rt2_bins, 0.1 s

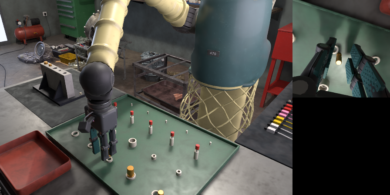R 923 -69 43, 0 0 -100, -17 -99 0, 30. Camera 1323 344 522, -74 -48 -48, -55 84 0

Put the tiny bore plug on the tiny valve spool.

0 128 129 127 128 128 128 255
